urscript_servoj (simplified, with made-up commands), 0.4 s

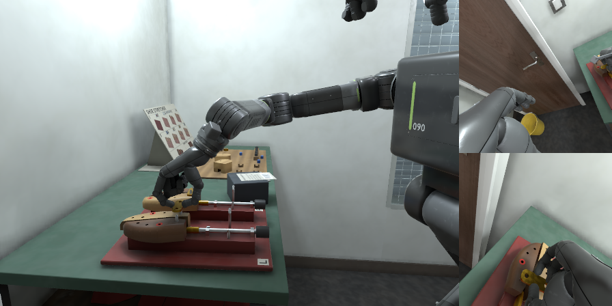R joints 80 21 -82 79 45 -73 77, 620 -58 102, 2 14 -99, 98 -22 -1, 7, tips 17 31 107, 18 61 109, 6 45 63, -10 43 56, -22 41 51. L joints 135 55 -80 116 98 -105 67, 358 225 444, 0 0 -100, -100 -10 0, 96, tips 15 12 123, 21 -106 124, 4 -106 125, -13 -107 122, -28 -104 102. Torso joints 295. Base. Camera 604 560 361, -15 -96 -22, -99 15 0
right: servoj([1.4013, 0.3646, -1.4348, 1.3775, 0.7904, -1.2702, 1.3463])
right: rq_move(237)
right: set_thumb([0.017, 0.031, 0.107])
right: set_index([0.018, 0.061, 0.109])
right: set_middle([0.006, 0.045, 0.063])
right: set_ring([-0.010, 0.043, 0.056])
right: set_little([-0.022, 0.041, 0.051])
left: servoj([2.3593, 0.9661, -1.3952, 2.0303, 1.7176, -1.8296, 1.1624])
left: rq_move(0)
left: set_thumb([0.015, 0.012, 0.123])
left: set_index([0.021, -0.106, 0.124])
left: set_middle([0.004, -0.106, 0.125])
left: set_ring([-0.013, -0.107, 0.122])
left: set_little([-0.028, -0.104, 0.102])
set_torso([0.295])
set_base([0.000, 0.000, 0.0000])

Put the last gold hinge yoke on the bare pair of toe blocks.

right: servoj([1.3966, 0.3619, -1.4385, 1.3810, 0.7715, -1.2774, 1.3717])
right: rq_move(255)
right: set_thumb([0.017, 0.041, 0.102])
right: set_index([0.020, 0.050, 0.103])
